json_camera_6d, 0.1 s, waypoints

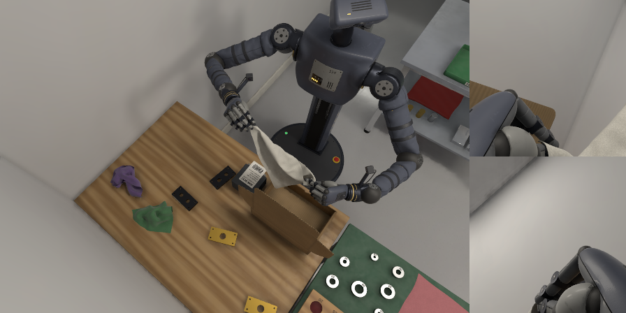R 59 -110 1051, 58 77 -27, -38 -3 -93, 0, tips 13 43 124, 20 48 125, 4 49 127, -13 47 121, -27 49 110. L 260 87 1113, -81 -37 45, 58 -40 71, 0, tips 5 -45 123, 17 -47 124, 6 -45 62, -10 -43 56, -22 -42 51. Base. Camera 1386, -5 -44 -89
{"right": {"position": [0.059, -0.110, 1.051], "rotation": [0.719, -0.641, -0.269, -0.377, -0.034, -0.925], "gripper": 0.000, "thumb": [0.013, 0.043, 0.124], "index": [0.020, 0.048, 0.125], "middle": [0.004, 0.049, 0.127], "ring": [-0.013, 0.047, 0.121], "little": [-0.027, 0.049, 0.110]}, "left": {"position": [0.260, 0.087, 1.113], "rotation": [0.084, -0.837, -0.541, 0.580, -0.401, 0.709], "gripper": 0.000, "thumb": [0.005, -0.045, 0.123], "index": [0.017, -0.047, 0.124], "middle": [0.006, -0.045, 0.062], "ring": [-0.010, -0.043, 0.056], "little": [-0.022, -0.042, 0.051]}, "base": [0.000, 0.000, 0.000]}

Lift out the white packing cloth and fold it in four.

{"right": {"position": [0.057, -0.107, 1.065], "rotation": [0.684, -0.639, -0.352, -0.443, 0.019, -0.896], "gripper": 0.000, "thumb": [0.017, 0.060, 0.117], "index": [0.020, 0.038, 0.122], "middle": [0.005, 0.041, 0.122], "ring": [-0.013, 0.047, 0.121], "little": [-0.027, 0.049, 0.110]}, "left": {"position": [0.255, 0.079, 1.097], "rotation": [0.072, -0.878, -0.473, 0.599, -0.341, 0.724], "gripper": 0.000, "thumb": [0.016, -0.060, 0.119], "index": [0.020, -0.034, 0.119], "middle": [0.006, -0.045, 0.062], "ring": [-0.010, -0.043, 0.056], "little": [-0.021, -0.041, 0.051]}, "base": [0.000, 0.000, 0.000]}
